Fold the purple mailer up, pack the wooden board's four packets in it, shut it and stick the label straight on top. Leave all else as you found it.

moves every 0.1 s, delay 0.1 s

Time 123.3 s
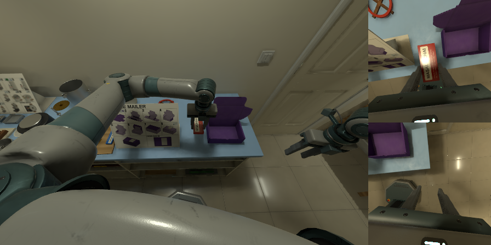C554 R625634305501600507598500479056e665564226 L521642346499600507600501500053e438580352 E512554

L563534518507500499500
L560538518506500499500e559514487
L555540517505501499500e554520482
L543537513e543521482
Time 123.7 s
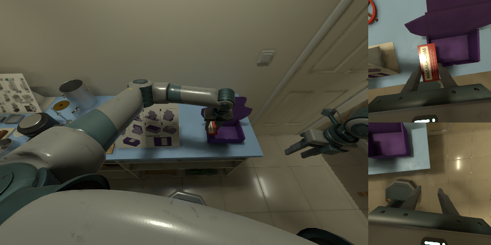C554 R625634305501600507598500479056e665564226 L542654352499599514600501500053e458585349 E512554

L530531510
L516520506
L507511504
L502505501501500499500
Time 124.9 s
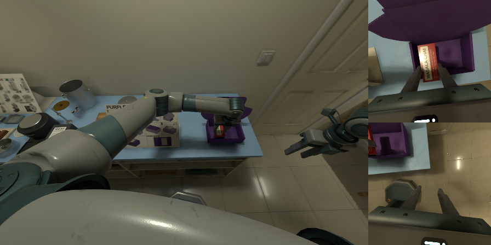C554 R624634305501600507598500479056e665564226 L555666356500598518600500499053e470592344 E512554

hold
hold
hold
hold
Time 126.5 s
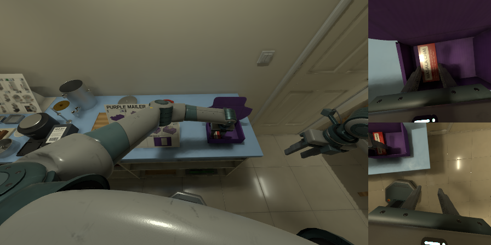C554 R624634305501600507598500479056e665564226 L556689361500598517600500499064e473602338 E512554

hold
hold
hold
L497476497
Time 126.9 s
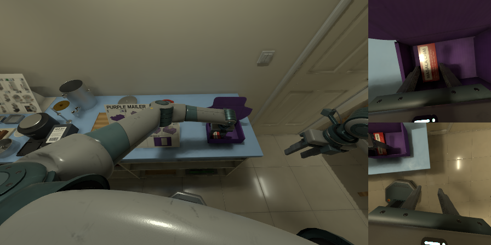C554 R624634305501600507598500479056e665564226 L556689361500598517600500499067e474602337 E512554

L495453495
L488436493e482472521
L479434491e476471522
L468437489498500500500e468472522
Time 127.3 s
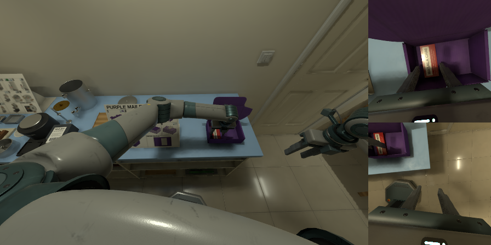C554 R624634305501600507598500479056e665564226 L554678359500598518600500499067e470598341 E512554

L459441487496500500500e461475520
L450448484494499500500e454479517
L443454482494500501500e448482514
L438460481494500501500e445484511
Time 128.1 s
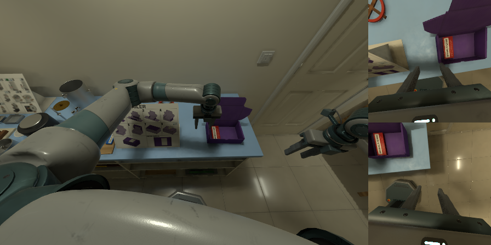C554 R625634305501600507598500479056e665564226 L524647350501600509600499500067e439585351 E512554

L429475485493500501500
L427479487
L426482489496501501505e430484486
L426485491498501501500
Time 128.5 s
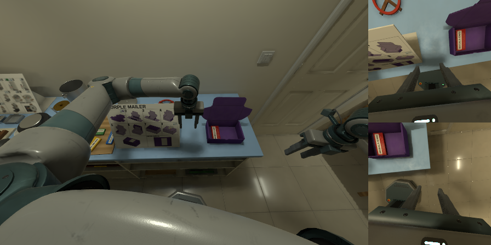C554 R625634305501600507598500479056e666564226 L502638345501600502600499499067e417581349 E512554

L426488493499501501500
L427492495500502500500
L428496497
L428499498501502500500
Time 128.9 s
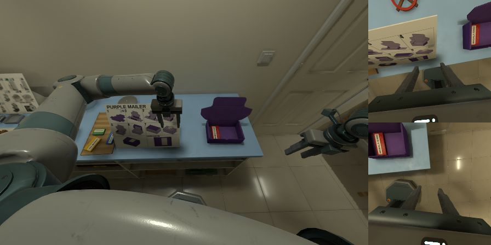C554 R625634305501600507598500479056e666564226 L479634343501600501600500498072e394576342 E512554

L427500497501502501503
L426500498
L426499499501502500500
L426499500501502500497
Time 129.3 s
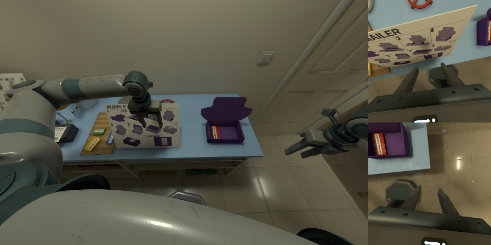C554 R625634305501600507598500479056e666564226 L456634343501600503600499496075e372572327 E512554

L427499500
L427500500501502500500
L427500500
L427501500501502501500
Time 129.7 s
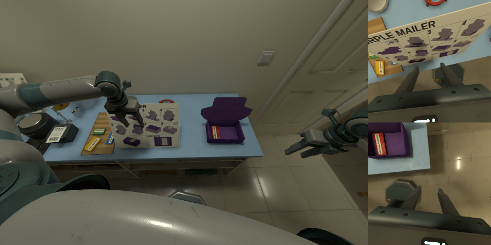C554 R625634305501600507598500479056e666564226 L432634343501600503600499494072e353564307 E512554

L426502500501502501500
L427506500501502501505
L427510499502502500503
L429515498502503500500
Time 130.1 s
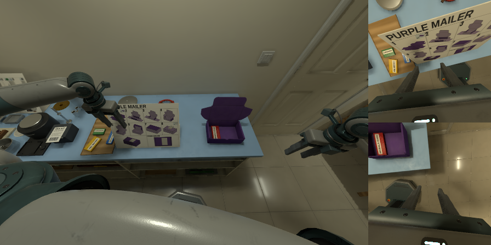C554 R625634305501600507598500479056e666564227 L409635343501600504600499491076e342556287 E512554

L431519497503505500500
L433523496504507500500
L435526496505508500500e492484465
L436531496505508500500
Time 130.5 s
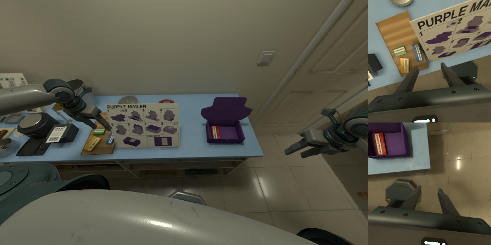C554 R625634305501600507598500479056e666564227 L386641343502600506599499486075e338548272 E512554

L438534496506508500500
L439539496505508500500
L441542496505508500500
L447547498505507500500
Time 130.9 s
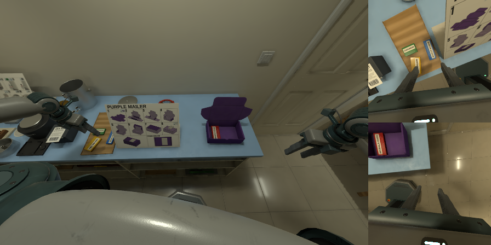C554 R625634305501600507598500479056e666564227 L366652342504599511597499477075e336545264 E512554

L454551500504506500500
L468547502503504500500
L480539502502503501500
L491525502502502501500
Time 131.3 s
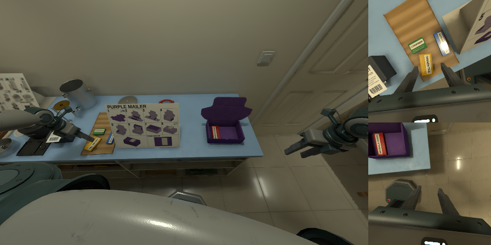C554 R625634305501600507598500479056e666564227 L350668342506599515595499470075e337547267 E512554

L496514501
hold
hold
hold
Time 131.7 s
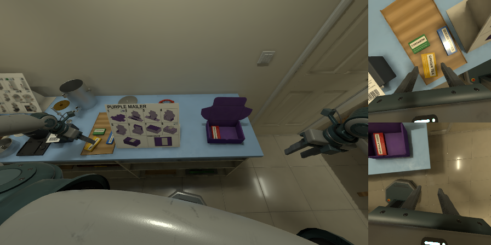C554 R625634305501600507598500479056e666564227 L348675342506599516595500468075e337550270 E512554

hold
hold
L501499499
L502499499
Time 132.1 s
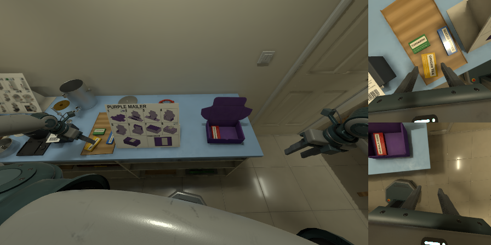C554 R625634305501600507598500479056e666564227 L348675343505599516595500468075e337550270 E512554

hold
L502499499
hold
hold
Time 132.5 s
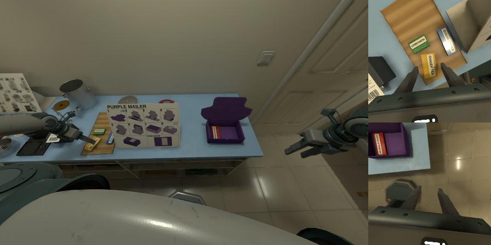C554 R625634305501600507598500479056e666564227 L348675343505599516595500468075e337550270 E512554

hold
L500509499
L499519499500499500500
L499527500
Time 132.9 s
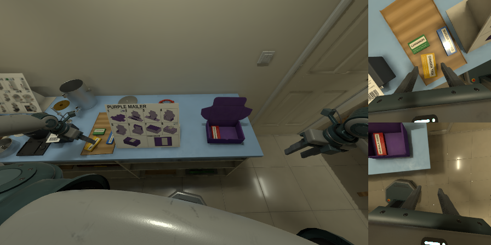C554 R625634305501600507598500479056e666564227 L348676343505598517595500468075e337550271 E512554

L499529500
L499525500
L500520499
L500512499
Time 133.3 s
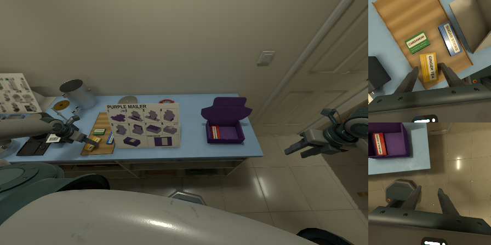C554 R625634305501600507598500479056e666564227 L348685343505599516595500469075e339555275 E512554

hold
hold
L500499499500500500467
hold
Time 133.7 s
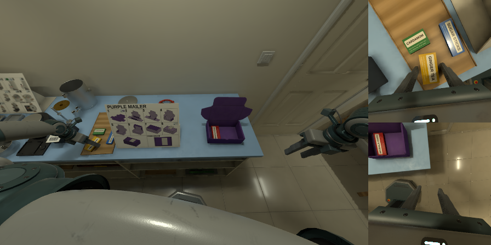C554 R625634305501600507598500479056e666564227 L348688343505599516595500469075e339557277 E512554

L500499499
hold
hold
hold
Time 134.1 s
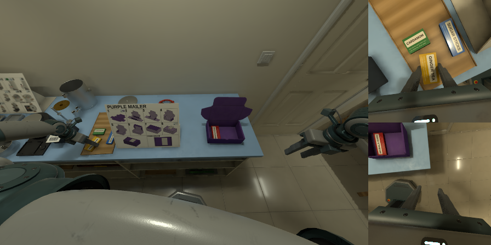C554 R625634305501600507598500479056e666564227 L348688343505599516595500469053e339557277 E512554

L500475496
L499452494
L500433495499497500500
L503428497497495500500e493472467
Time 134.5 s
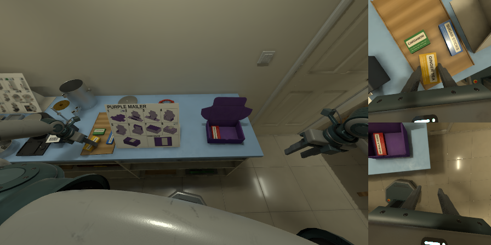C554 R625634305501600506598500479056e667564227 L348685342505599516595500469053e338553274 E512554

L507427504495491500500
L511429511494489500500
L522433513493488501500
L534440512493488501500
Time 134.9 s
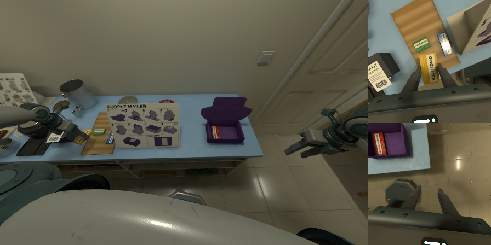C554 R625634305501600507598500479056e666564227 L349660343503599513597500477053e336545265 E512554

L549451507493489501500
L560462503495491501500
L568473498495492500500
L570479496496493500500
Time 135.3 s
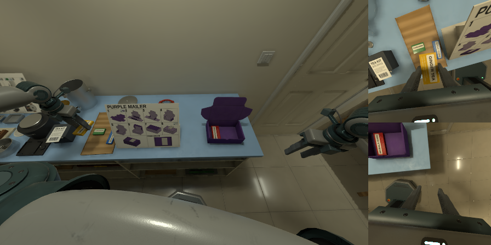C554 R625634305501600507598500479056e666564227 L362643346501600506599500489053e337545266 E512554

L572485495496493500500
L572489495496494500500
L573492496497496500500
L573493496
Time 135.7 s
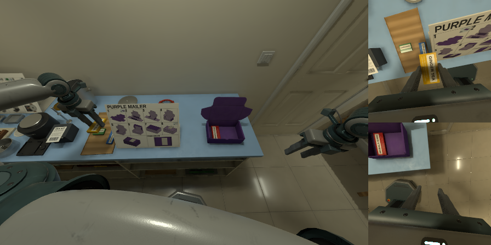C554 R625634305501600507598500479056e666564227 L385637345500600502600500497053e338550276 E512554

L574494497499499500500e518521550
L574496497e524521555
L575497496e528523557
L575498496
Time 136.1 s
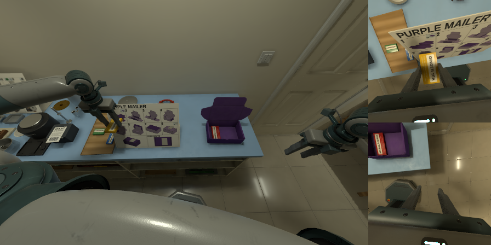C554 R625634305501600507598500479056e666564227 L409635345500600500600500500053e344557291 E512554

L575498497
L575499498500500499500
L574499498
L573500498
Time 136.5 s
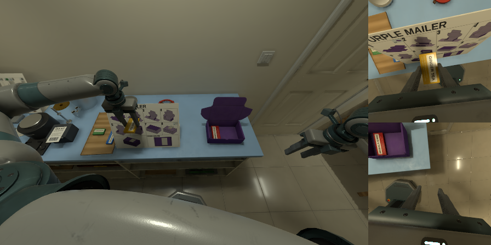C554 R625634305501600507598500479056e666564227 L433635344499600500600501500053e356566311 E512554

L573500498e560520555
L573500498e563517552
L573500499e568515549
L573501499
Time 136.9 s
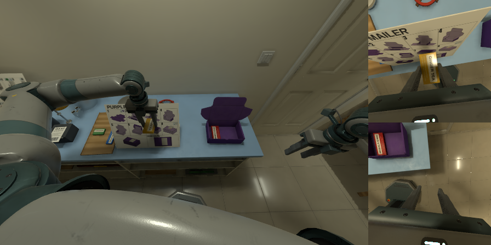C554 R625634305501600507598500479056e666564226 L457635344500600500600500500053e374573329 E512554

L573502499
L572502500
L572503502
L572505504501500499500
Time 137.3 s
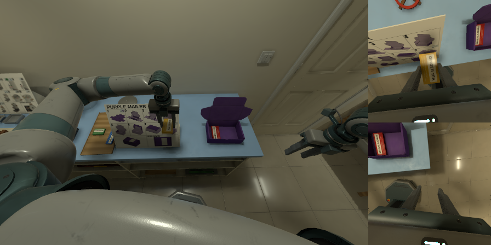C554 R625634305501600507598500479056e666564226 L481636344499600500600501500053e397578343 E512554

L572510507503500499500
L571514510505500499500
L570519513507500499500e569509509
L568522515508500499500
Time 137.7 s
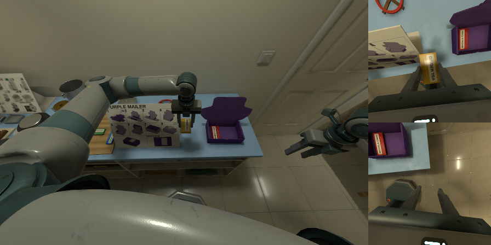C554 R625634305501600507598500479056e666564226 L505639347499600501600501500053e421582350 E512554

L567524518508500499500
L566526518508500499500
L566527519508500499500
L565529519508501499500
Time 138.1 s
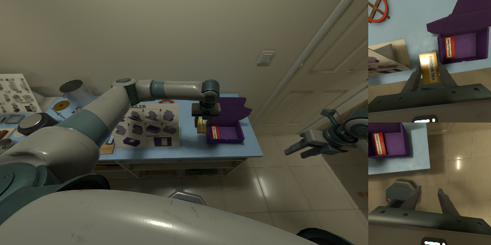C554 R625635305501600507598500479056e665564226 L527647352499600509600501500053e443585351 E512554

L563534518507501499500e562511487
L558538517e559512484
L545536514504500498500e546512485
L530529511
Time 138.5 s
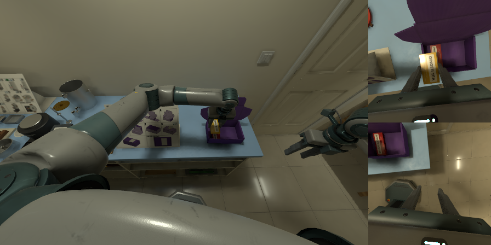C554 R625635305501600507598500479056e665564226 L548658358499599515600501500053e463588347 E512554

L515519508
L505510505
L500504502
hold
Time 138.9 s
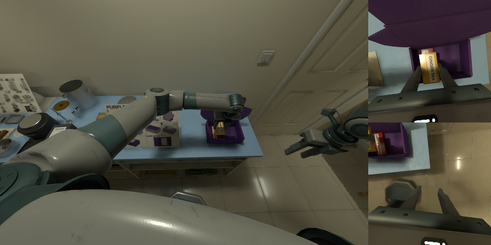C554 R624634305501600507598500479056e665564226 L556665361500598518600500500053e471591344 E512554

hold
hold
hold
hold
